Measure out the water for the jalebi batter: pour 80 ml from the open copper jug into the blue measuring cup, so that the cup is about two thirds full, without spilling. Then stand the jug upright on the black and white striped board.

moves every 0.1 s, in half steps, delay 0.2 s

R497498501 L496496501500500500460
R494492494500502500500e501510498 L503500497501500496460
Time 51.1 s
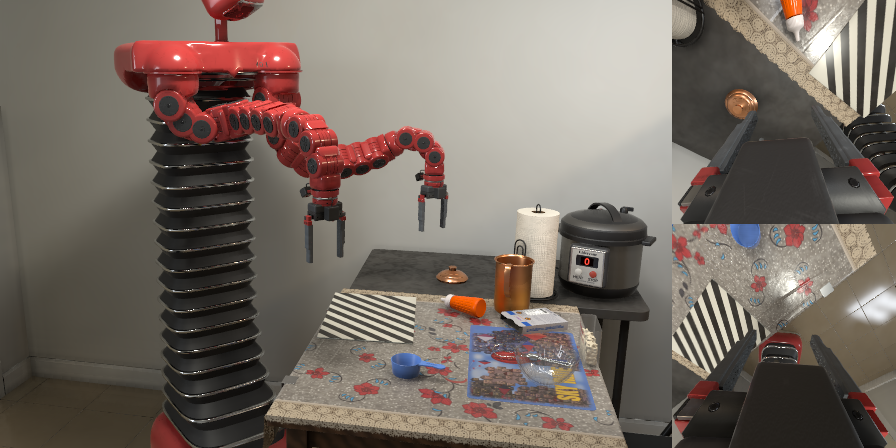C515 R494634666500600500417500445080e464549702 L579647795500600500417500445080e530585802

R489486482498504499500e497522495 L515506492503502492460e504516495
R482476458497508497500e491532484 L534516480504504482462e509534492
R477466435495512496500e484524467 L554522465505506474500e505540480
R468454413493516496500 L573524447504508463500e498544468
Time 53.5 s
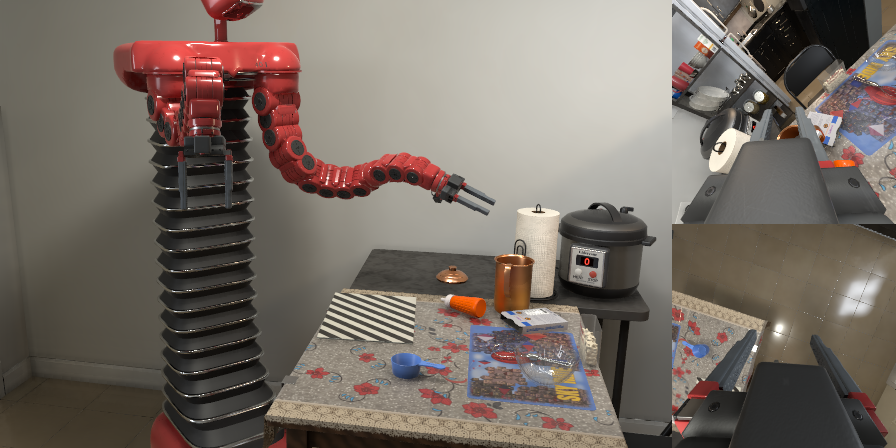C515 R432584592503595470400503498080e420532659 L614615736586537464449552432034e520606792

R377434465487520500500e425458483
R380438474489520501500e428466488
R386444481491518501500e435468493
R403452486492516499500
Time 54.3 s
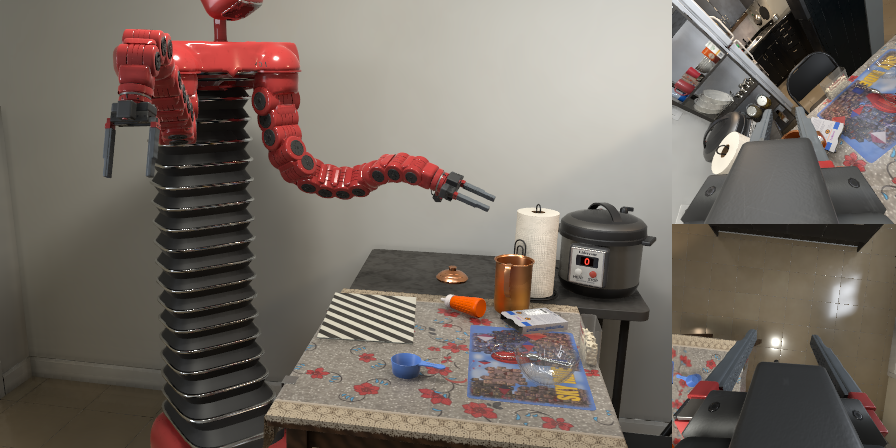C515 R399567582497592461402504517080e398522655 L614613736587534464450552431034e519606792

hold
hold
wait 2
R498498506 L501496504
R497496508
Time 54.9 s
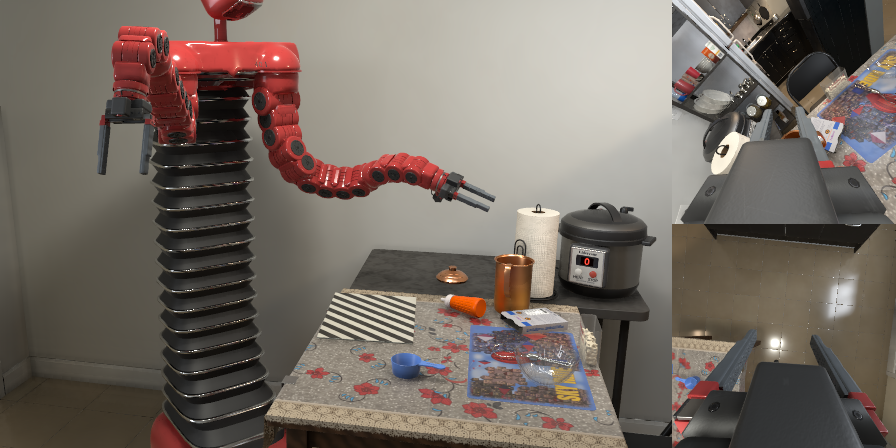C515 R396565582496592460402504518080e397520655 L614613736587534464450552431034e519606792

hold
L499496504
hold
hold
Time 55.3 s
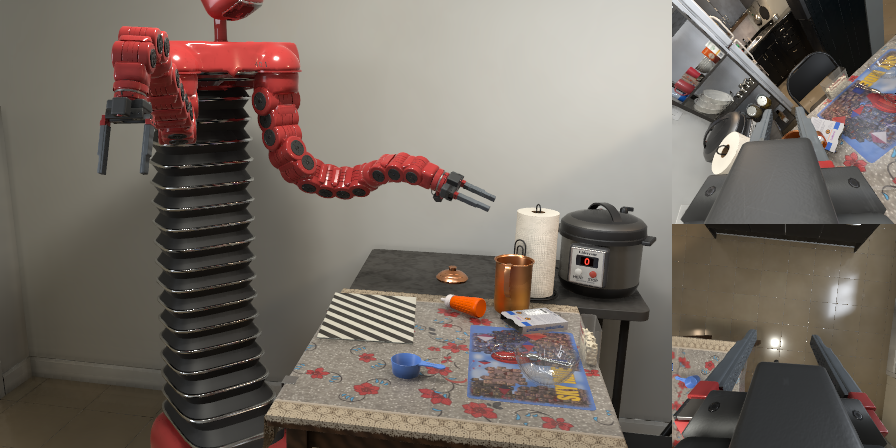C515 R396565582496592460402504518080e397521655 L614613736587534464450552431034e519606793

hold
R497498501 L497498501
R499504502e503506499 L497504501e503506499
R499514502e503516499 L497514501e503516499
R499528502e503530499 L499526502e503528499
R497542501e503542499 L499540502e501538496
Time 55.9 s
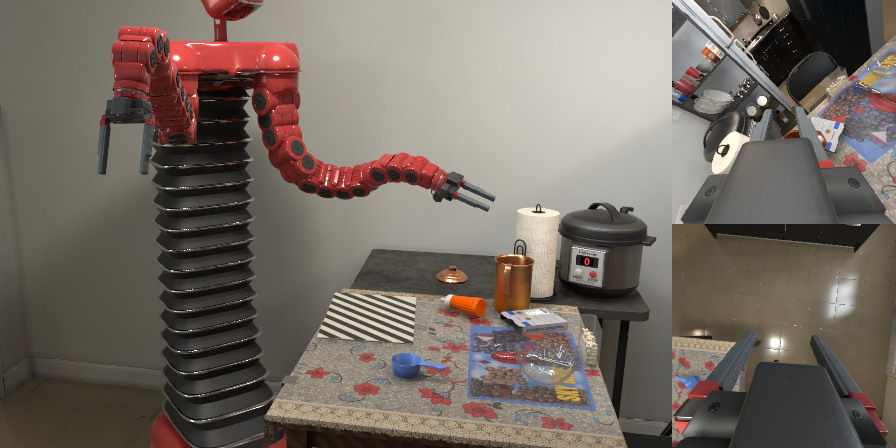C515 R396565582496592460402504518080e397521655 L614613736587534464450552431034e519606793

R497550501e503552499 L499548502e499544496
R499550504e503552499 L499548502e499544497
R499548504500500500500e503550499 L499546502e501546496
R499544504e500544500 L497542501e501546496
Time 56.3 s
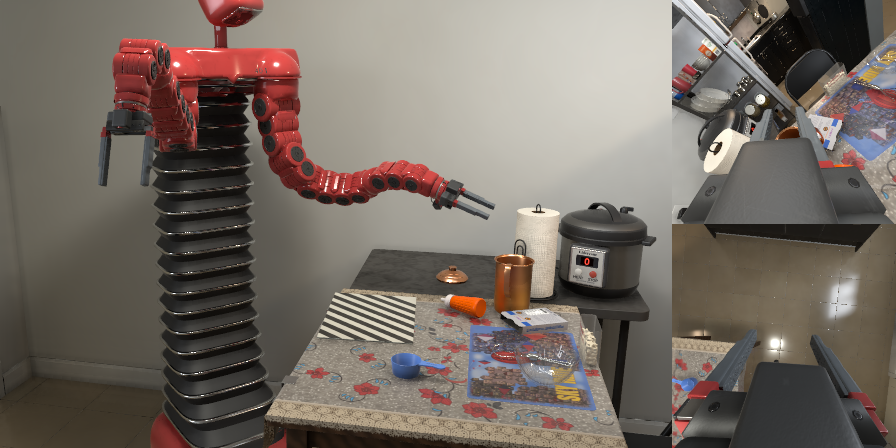C515 R396572582496591460402504518080e397528655 L614620736587534464450552431034e519611793

R497544503e500542500 L497544501e501548496
R497544501e500540500 L497544501e501548496
R497546501e502542501 L499544502e502548494
R499546502e502542501 L499544502e502548494
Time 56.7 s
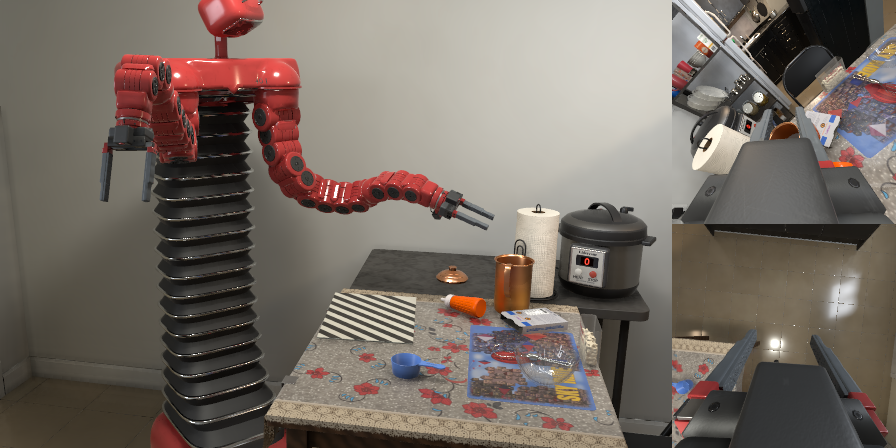C515 R396580582496591460402504518080e397537655 L614628736587534464450552431034e519619793

R499550504e503548499 L499548502e501550496
R499546504e500544500 L497546501e501550496
R499548504e500546500 L497548501e501552496
R497550501e500548500 L497550501e501554496
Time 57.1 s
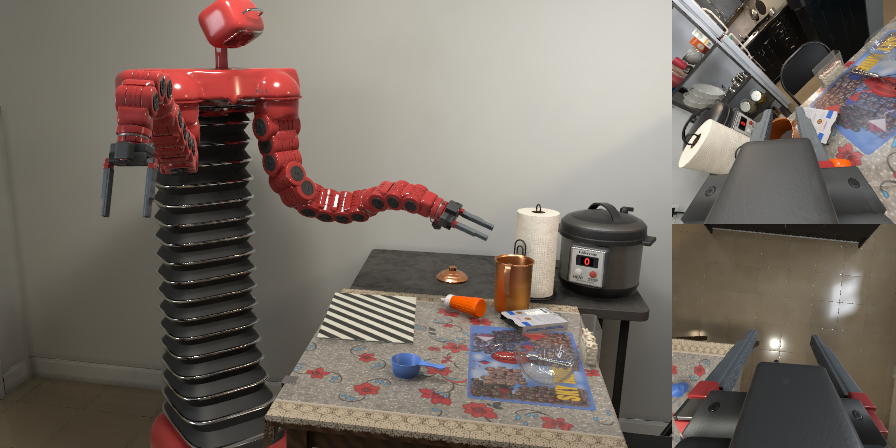C515 R396588582496591460402504518080e397545655 L614636736587534464450552431034e519627793

R497550501e500548500 L499550502e502554494
R497548501e502546501 L499548502e502552494
R499546502e502542501 L499546502e501548496
R499546502e502544501 L499546502e501550496
